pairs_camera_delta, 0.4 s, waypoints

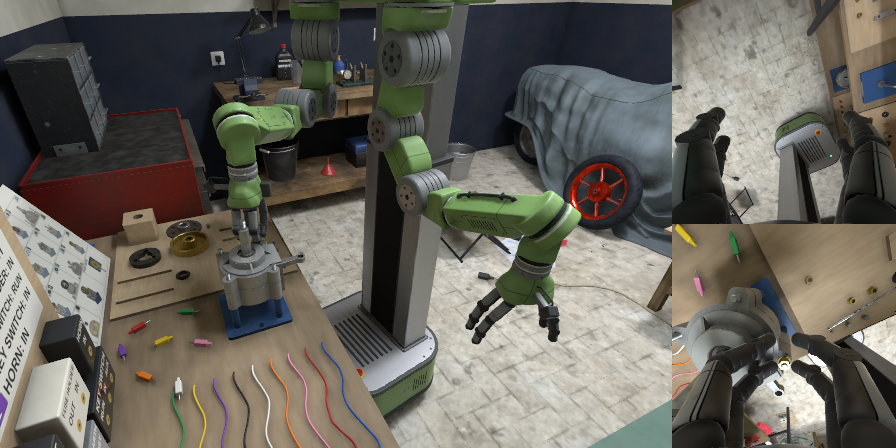R -190 27 881, 1 85 53, 6 -53 85, 16, tips 18 -16 147, 18 16 146, -18 16 147, -18 -16 146. L 344 208 756, 1 85 52, -100 2 -2, 126, tips 18 74 147, 18 -74 147, -18 -74 147, -18 74 147. Base. Camera 645, -1 -85 -52

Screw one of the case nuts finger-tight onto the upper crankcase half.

R: position x=+1 y=+1 z=+0 rotation rx=+0.0 ry=-1.0 rz=-0.4 grip=-3 thumb thumb_x=+0 thumb_y=+3 thumb_z=+0 index index_x=+0 index_y=-2 index_z=+0 middle middle_x=+0 middle_y=-3 middle_z=+0 ring ring_x=+0 ring_y=+2 ring_z=+0 | L: position x=+0 y=+0 z=+0 rotation rx=+0.1 ry=+0.0 rz=+0.0
